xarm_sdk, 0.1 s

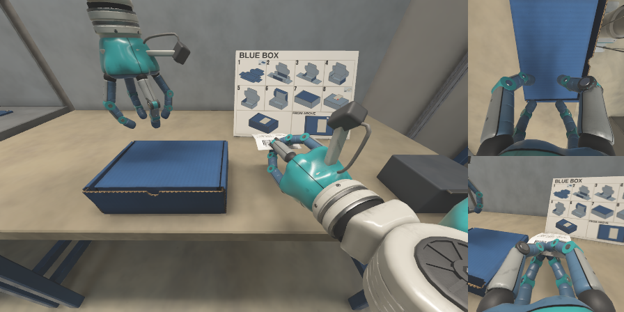R 399 -80 938, 96 26 -7, 13 -70 -71, 0, tips 0 -6 122, 7 0 121, 0 5 123, -6 0 122. L 460 170 968, -1 0 -100, -70 -71 1, 50, tips 0 32 123, 31 0 123, 0 -32 123, -32 0 123. Base. Head 0 36. Camera 164 0 1088, 81 0 -59, 0 -100 0
right.set_servo_cartesian([398.6, -79.7, 937.8, -96.1, -44.8, -70.9])
right.set_gripper_position(0)
right.move_thumb(0.0, -6.4, 121.5)
right.move_index(7.4, 0.0, 120.8)
right.move_middle(0.0, 4.5, 123.1)
right.move_ring(-6.0, 0.0, 122.4)
left.set_servo_cartesian([459.5, 170.2, 968.3, 179.5, 0.1, -44.8])
left.set_gripper_position(336)
left.move_thumb(0.0, 31.7, 122.9)
left.move_index(31.5, 0.0, 123.0)
left.move_middle(0.0, -31.6, 123.3)
left.move_ring(-31.7, 0.0, 123.1)
base.move(0.0, 0.0, 0.0)
head.move(0.0, 36.0)

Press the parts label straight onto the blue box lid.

right.set_servo_cartesian([398.4, -51.7, 938.2, -97.5, -44.5, -69.9])
right.move_thumb(0.0, 4.7, 114.6)
right.move_index(-9.6, 3.0, 109.8)
right.move_middle(-1.0, -27.5, 93.1)
right.move_ring(18.1, 0.0, 103.4)
left.set_servo_cartesian([461.1, 164.2, 966.4, 178.6, 1.1, -44.8])
left.set_gripper_position(338)
left.move_thumb(0.0, 31.9, 122.9)
left.move_index(31.8, 0.0, 123.1)
left.move_middle(0.0, -31.9, 123.3)
left.move_ring(-32.0, 0.0, 123.2)
